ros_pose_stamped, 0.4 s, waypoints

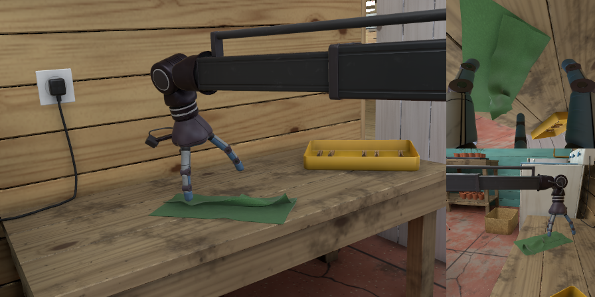R 580 803 483, 23 -14 -96, 94 -21 26, 142, tips 0 -82 147, 71 41 146, -71 41 147. Camera -368 528 762, 95 23 -22, 22 -97 -6
pose: {position: {x: 0.5796, y: 0.8034, z: 0.4833}, orientation: {x: 0.777, y: 0.615, z: 0.046, w: 0.129}}
gripper: {position: 0.1421}
thumb: {thumb_x: 0.0000, thumb_y: -0.0822, thumb_z: 0.1469}
index: {index_x: 0.0710, index_y: 0.0412, index_z: 0.1464}
middle: {middle_x: -0.0709, middle_y: 0.0408, middle_z: 0.1466}

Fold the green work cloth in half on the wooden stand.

pose: {position: {x: 0.5619, y: 0.7996, z: 0.4752}, orientation: {x: 0.741, y: 0.670, z: -0.031, w: -0.029}}
thumb: {thumb_x: 0.0000, thumb_y: -0.0829, thumb_z: 0.1464}
index: {index_x: 0.0709, index_y: 0.0415, index_z: 0.1463}
middle: {middle_x: -0.0708, middle_y: 0.0406, middle_z: 0.1462}
